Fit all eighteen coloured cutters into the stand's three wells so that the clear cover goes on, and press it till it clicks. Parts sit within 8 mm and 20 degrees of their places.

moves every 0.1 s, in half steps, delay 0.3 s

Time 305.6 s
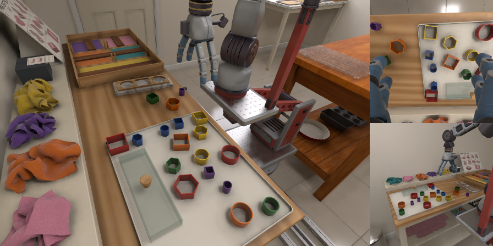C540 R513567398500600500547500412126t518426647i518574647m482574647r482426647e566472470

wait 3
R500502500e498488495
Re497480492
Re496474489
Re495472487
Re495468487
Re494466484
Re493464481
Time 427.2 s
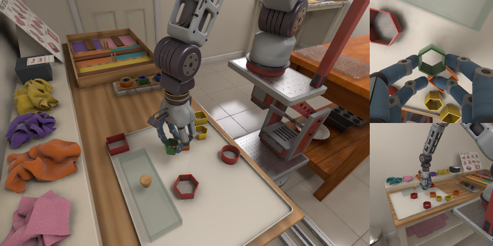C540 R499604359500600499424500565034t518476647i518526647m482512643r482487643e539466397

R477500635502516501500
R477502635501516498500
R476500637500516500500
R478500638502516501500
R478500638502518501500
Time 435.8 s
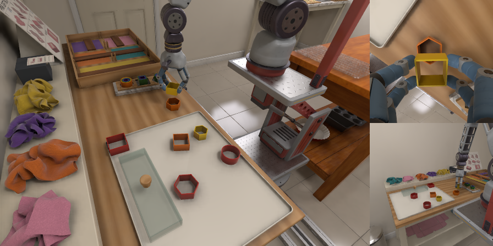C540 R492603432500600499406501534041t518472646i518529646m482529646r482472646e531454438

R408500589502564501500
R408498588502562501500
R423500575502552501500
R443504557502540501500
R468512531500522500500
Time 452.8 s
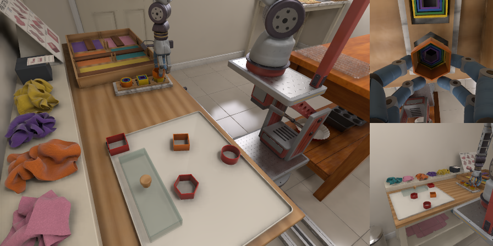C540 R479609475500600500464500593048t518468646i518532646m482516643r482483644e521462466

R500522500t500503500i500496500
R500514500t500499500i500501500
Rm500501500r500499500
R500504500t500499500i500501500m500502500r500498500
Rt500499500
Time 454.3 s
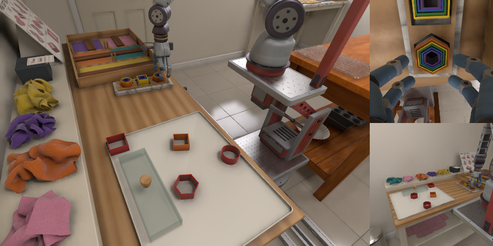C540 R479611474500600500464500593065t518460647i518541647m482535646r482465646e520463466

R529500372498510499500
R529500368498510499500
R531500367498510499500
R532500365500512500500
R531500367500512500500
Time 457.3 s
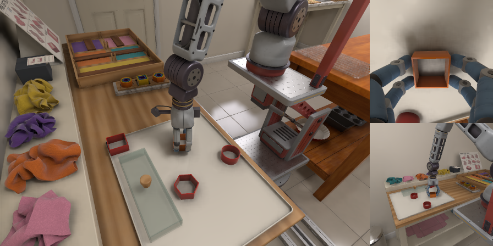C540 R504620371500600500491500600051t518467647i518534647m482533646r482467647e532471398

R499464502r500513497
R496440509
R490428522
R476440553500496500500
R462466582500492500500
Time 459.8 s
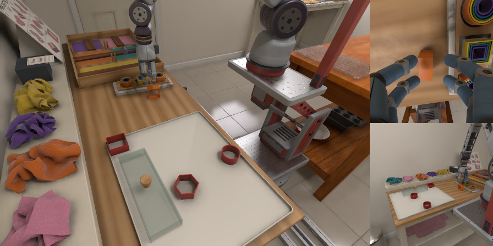C540 R467604445500600499469501595038t518472647i518527646m482527647r482473647e519462449

R506500507500562500500t500490500i500511500m500511500r500489500
R507500510500582500500t500492500r500491500
R507500510500592500500
R508500511500596500500
R508500511503598499500
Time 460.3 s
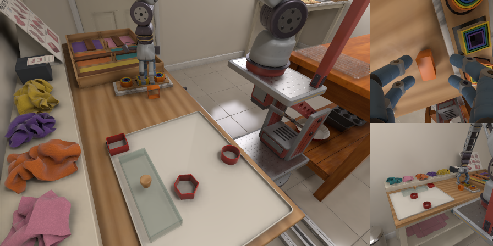C540 R468604446500600499502501600058t518463647i518537647m482537647r482463647e519462449

R508500511501596498500
R508504511500594500500
R507508510500586500500
R505518504500562500500
R503526504500538500500
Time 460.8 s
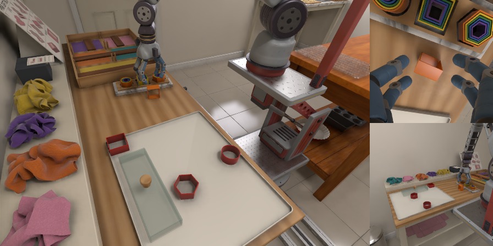C540 R469604449500600500573500569064t518460647i518540647m482540647r482460647e520461450

R501532503500518500500
R499534502
R500540500
R500544500
R500536500
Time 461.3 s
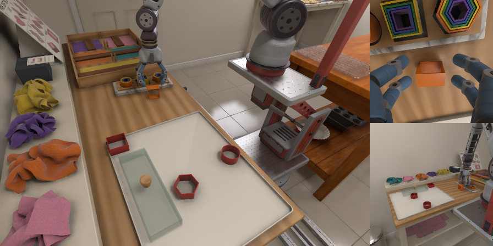C540 R470610450500600500597500525064t518460647i518540647m482540647r482460647e517464451

R500524500t500503500i500497500m500498500r500502500
Rt500506500i500494500m500494500r500506500
R500504500t500509500i500491500m500491500r500509500
R500502500t500510500i500489500m500489500r500511500
Rt500511500i500489500m500488500r500512500
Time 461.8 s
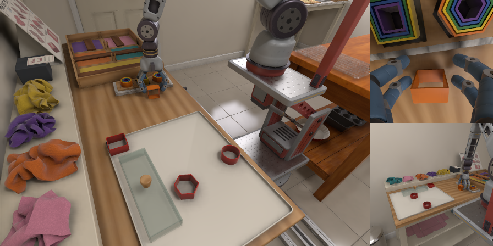C540 R471619450500600500597500526061t518461647i518539647m482539647r482460647e511470451

Rt500506500i500494500m500501500r500500499
R501500498t500506499i500495499m500501499r500500499
Ri500496498m500493498r500507498
Rt500506498i500491497m500486497r500513498
Rt500507498i500489497m500483497r500517497
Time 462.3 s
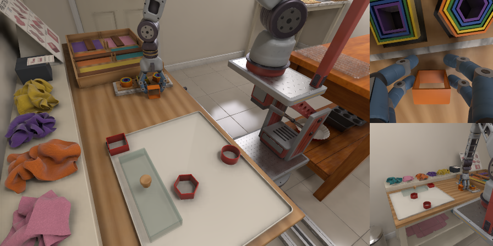C540 R470619450499600500597501526036t518474647i518526647m482533647r482467647e511471451

hold
hold
R500484500
R500466500
R500436500
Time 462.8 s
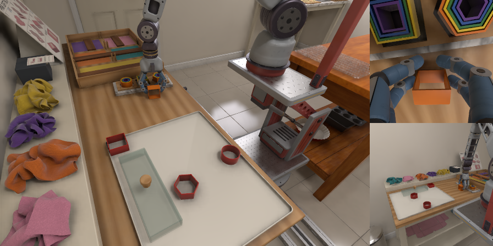C540 R470619450500600500597500526016t518482645i518514643m482532647r482468647e511471451

R498418499501498498500
R497422492501484498500t500499500
R491448482500466500500
R483474470500444500500
R476492462500424500500
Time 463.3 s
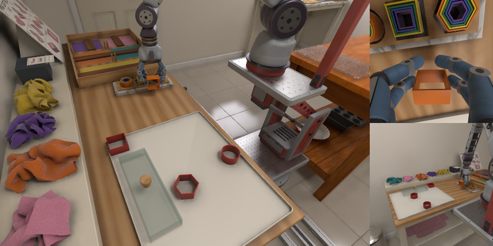C540 R470605450500600500596500527014t518483644i518513643m482532647r482468647e519463451

R474500457500414500500
R475500455500412500500t500501500
R474500452500410500500
R475500455500410500500
R476500458500416500500
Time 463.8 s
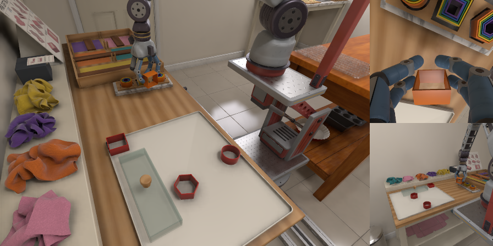C540 R465600441500600500563500578015t518482645i518513643m482532647r482468647e521460447

R478504461500424500500
R483516470500444500500
R490530484500466500500
R496536494498484499500t500499500
R499528497499496502500
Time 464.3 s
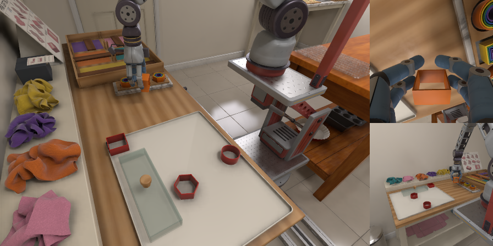C540 R459600430500600500493500600014t518483644i518513643m482532647r482468647e518464440

R500516500498500508500
R503504499496500518500
R505496503494500532500t500501500
R510494502491500547500
R513494501488500558500
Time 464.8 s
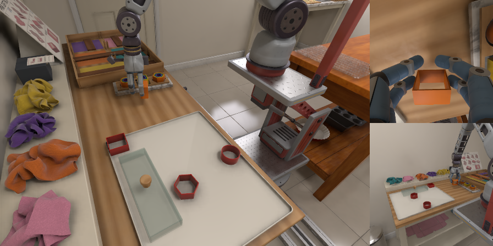C540 R458607428496600500482500598015t518482645i518513643m482532647r482468647e514468439

R514494502488500563500
R514496504488500563500
R514498504489500561500t500499500
R514500502489500561500
R514500502490500559500
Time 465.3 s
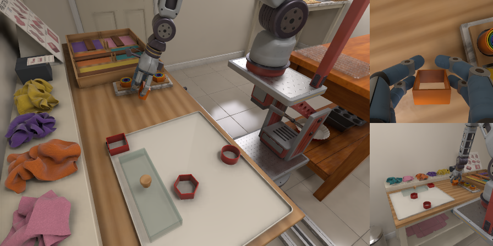C540 R459605429452587491482500598014t518483645i518513643m482532647r482468647e521462440

R512502503489500557500
R512504503489500557500
R510506502491500549500
R506506501493500534500
R504512500496502522500
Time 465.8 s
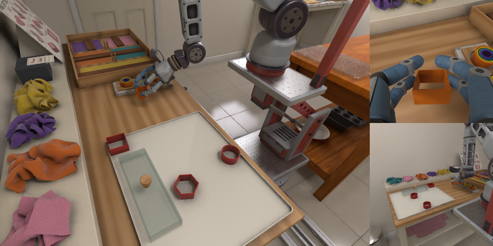C540 R461604429417554485482500598015t518482645i518513643m482532647r482468647e508475438

R500526500
R498536499
R499540502
R500538500
R500532500
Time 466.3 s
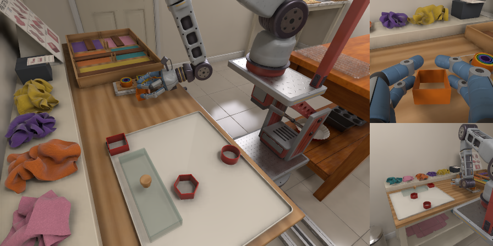C540 R463607429406529484483500598015t518482645i518513643m482532647r482468647e495497435

R500522500
R500512500
R500506500t500498500i500503500m500486497r500513497
Rt500489502i500513503m500496499r500504499
Rt500480502i500525503m500507500r500493500
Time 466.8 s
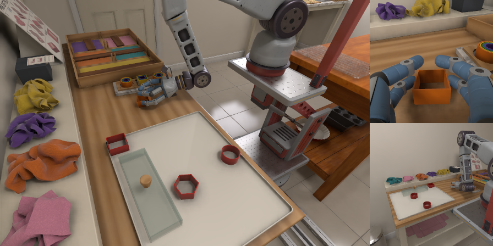C540 R463615430406529484483500599015t518482645i518513643m482532647r482468647e492507434

Rt500479502i500526503m500510500r500490500
R500498500t500486500m500511500r500489500
Rm500506500r500494500
R500496500
hold
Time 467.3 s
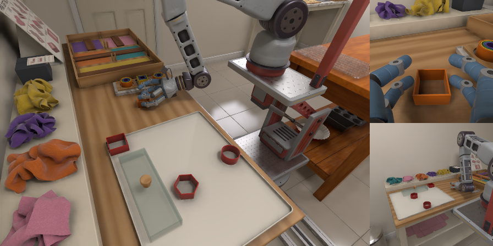C540 R463615429406529484483500599060t518461647i518537647m482539647r482461647e491508434

R500498500
R500498500
R500496500
hold
R504490500
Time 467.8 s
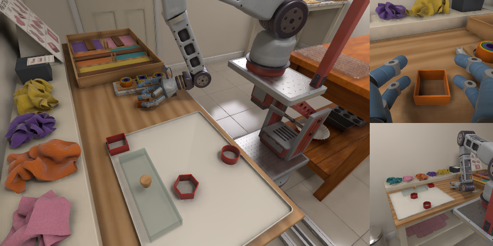C540 R463615429406529484483500599069t518457646i518542647m482543647r482457647e492507434

R509476500
R514458502
R518444504
R510450502501500487500
R496474498505500465500
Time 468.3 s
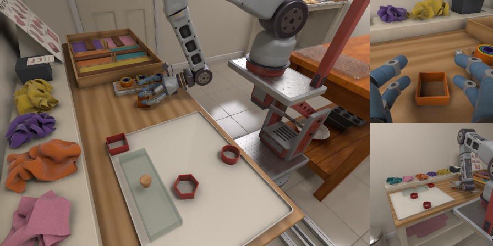C540 R464611429406529484483500598069t518457646i518542647m482543647r482457647e493504434

R486492498508500449500
R484500497511498443500
R484500497510500441500
R486500498510500441500
R486500498510500441500
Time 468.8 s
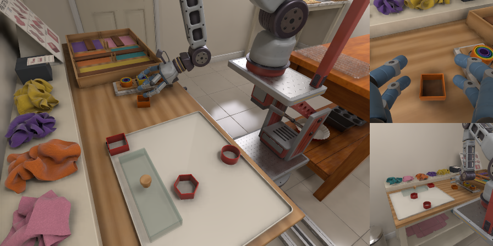C540 R464604430416553485483500598069t518457646i518542647m482543647r482457647e505480437

R483502499511500439500
R484502497511500439500
R484504497510500441500
R484506497512500442500
R482506496512500442500
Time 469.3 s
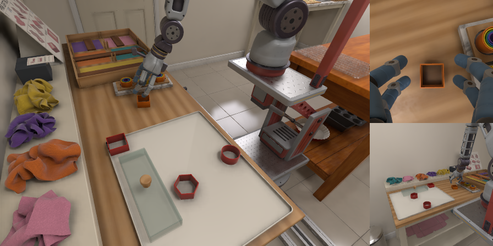C540 R461605429454589492482500598069t518457646i518542647m482543647r482457647e521461440

R487504499509500453500
R496502500503500475500
hold
R501500498
hold
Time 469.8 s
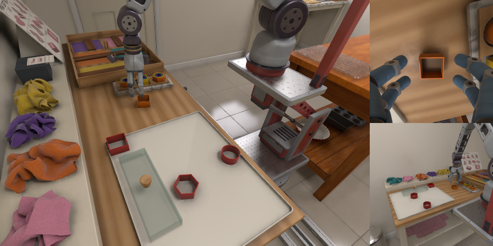C540 R458606429497600500482500598069t518457646i518542647m482543647r482457647e515467439

hold
R504502502t500502500i500498500m500498500r500502500
R510504502t500503500i500497500m500497500r500503500
R516510503500502500500t500506500i500491499m500491499r500509499
R519516502t500501500i500499500m500499500r500501500
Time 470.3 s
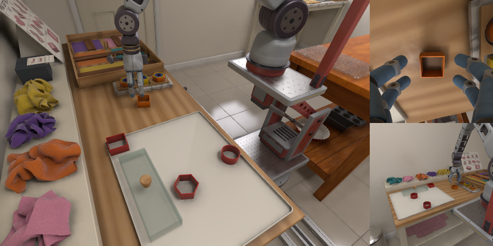C540 R458606428500600500482500598069t518457646i518542647m482543647r482457647e514468439

R519524502m500501500r500499500
R514532502
R509544500
R503550499500502500500
R500540500
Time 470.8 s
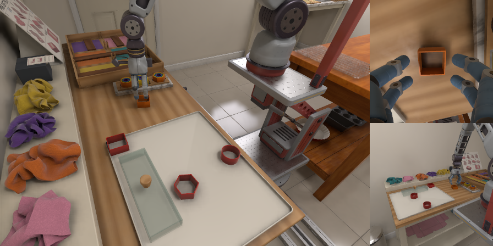C540 R462610429500600500483500599063t518460646i518539647m482539646r482461646e514469439

R502526501t500502500i500498500m500498500r500502500
R500512500t500505500i500495500m500495500r500505500
R500506500t500508500i500491500m500491500r500509500
R500502500t500510500i500489500m500489500r500511500
R500502500t500503500i500495499m500496500r500504500
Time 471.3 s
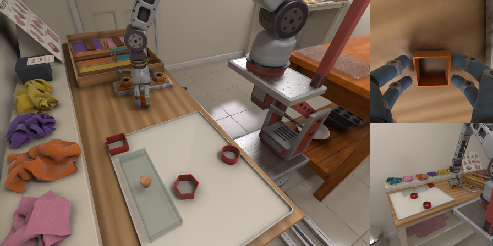C540 R463620429500600500484500599062t518461646i518539647m482539646r482461646e509475438

Rt500505499i500491498m500492498r500508498
R500498500t500509498i500486497m500487497r500513497
R500484500i500487497
R502464501
R500438509500498500500
R495422524500496500500
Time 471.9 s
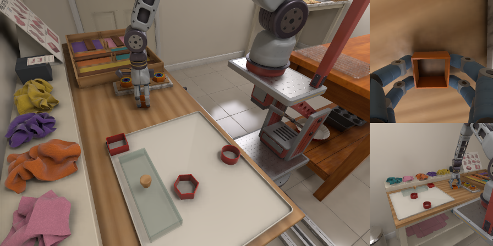C540 R463620429500600500484500599049t518467646i518532647m482532646r482468646e508475438

R489436557500490500500
R483462589500484500500
R479484616501480498500
R478494624500480500500
R482502611500482500500
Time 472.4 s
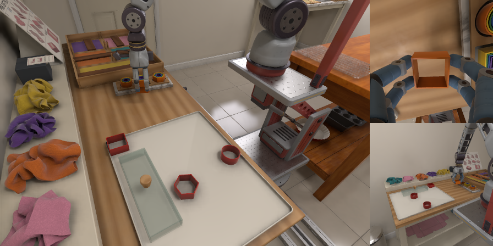C540 R462605437500600500479500598048t518468646i518532646m482532646r482468646e516466442

R485504584502486501500
R491512549
R497518521
R500512504500498500500
R500504500
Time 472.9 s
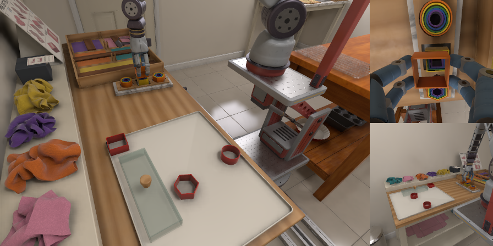C540 R457604463500600499465501594048t518468646i518532646m482532646r482468646e515467459

R498500499502500501500
R498500499
hold
hold
R500506500
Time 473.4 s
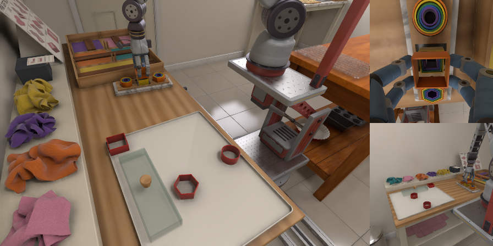C540 R456606466500600500463500593048t518468646i518532646m482532646r482468646e513468460

R497512501
R497516501
R500514500
hold
hold
R500500500
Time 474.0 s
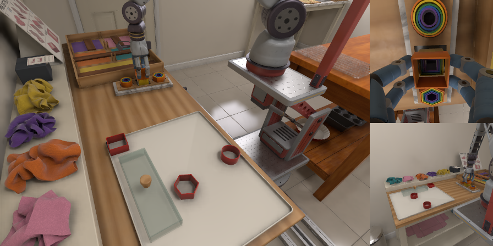C540 R456608466500600500463500593048t518468646i518532646m482532646r482468646e512470460

hold
R500502500
R500512500
R502522501
R502528501
R502526501t500507498i500491498m500491498r500509498
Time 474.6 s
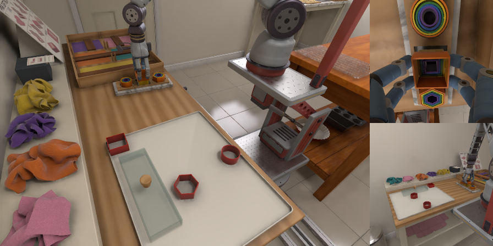C540 R456610466500600500463500593048t518468646i518532646m482532646r482468646e512470460

R500522500t500502500i500497500m500497500r500503500
R500514500t500499500i500501500m500501500r500499500
hold
R500504500t500499500i500501500m500501500r500499500
Rt500499500r500499500
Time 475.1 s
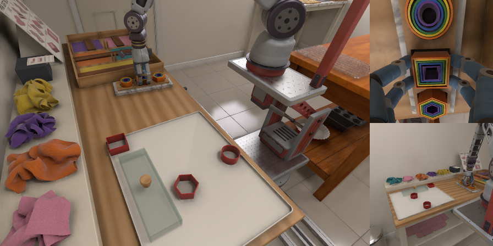C540 R456616466500600500463500593050t518467646i518533647m482533646r482467646e508474461

R500498500t500498500i500501500m500501500r500498500
R500482500t500495500i500505500m500505500r500495500
R501468498498498499500t500492500i500509500m500508500r500492500
R500458491500494500500t500493500m500508500r500492500
R499458478500490500500
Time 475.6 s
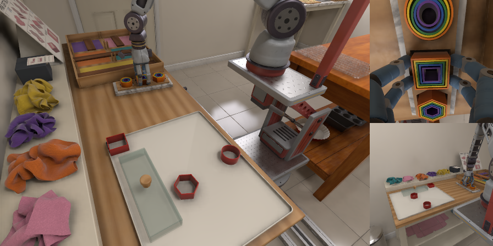C540 R456616466500600500463500593054t518465646i518534647m482534646r482465646e508474461

R497472446500474500500i500503500
R494490413500458500500
R495502387500446500500i500501500m500501500
R497502375500440500500
R494500367500436500500
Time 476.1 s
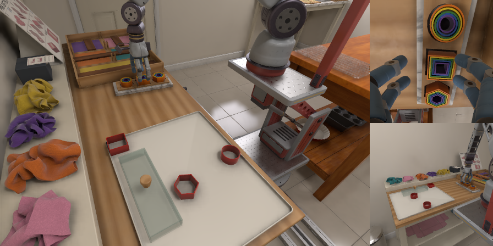C540 R456607458500600500451500587070t518457646i518543647m482543646r482457646e513469457

R494500367498436499500
R492500370498436499500
R492500370500436500500
R492500370500436500500
R494502371498438499500
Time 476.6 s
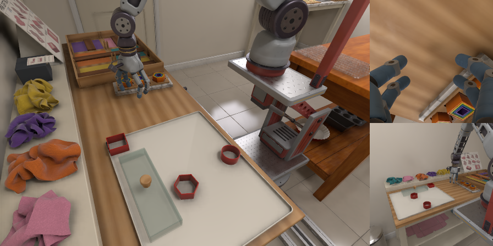C540 R454607424500600500412500547071t518457646i518543647m482543646r482457646e512470438

R492500370498438499500
R494500371498438499500
R494500376500438500500
R494502385499444502500
R496506414497458501500
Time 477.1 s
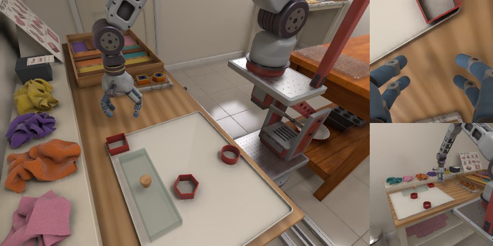C540 R452607390500600501400500491071t518457646i518543647m482543646r482457646e513477419

R497508446498474499500
R498506475500488500500
hold
hold
hold
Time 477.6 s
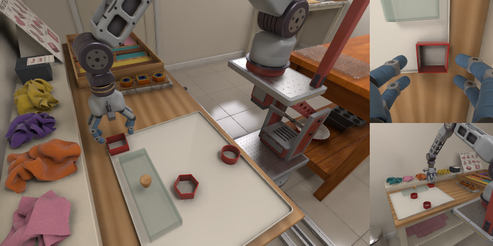C540 R451608368500600500411500454071t518457646i518543647m482543646r482457646e513485405

R499514502498504499500
R499530502498506499500
R499542502500506500500
R500540500
R500534500
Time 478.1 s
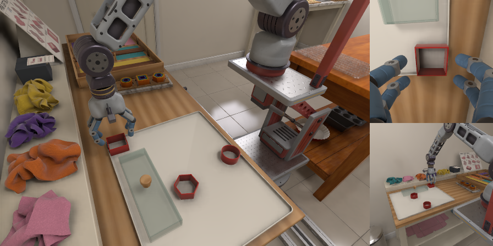C540 R451611367500600500411500454071t518457646i518543647m482543646r482457646e513486405

R500520500t500502500i500498500m500498500r500502500
R500510500t500505500i500495500m500495500r500505500
R500506500t500509500i500492500m500491500r500509500
Rt500510500i500489500m500489500r500511500
Rt500503500i500495500m500495500r500505500
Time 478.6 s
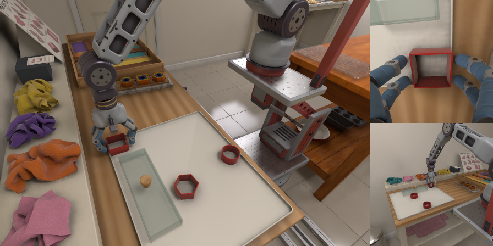C540 R451619367500600500410500456070t518457646i518543647m482543646r482457646e510492403

Rt500505499i500491499m500491499r500508499
R500496500t500509498i500486497m500486497r500513497
R500480500
R501460503500502500500m500487498r500513498
R501438512500506500500
R500426529500514500500m500488498
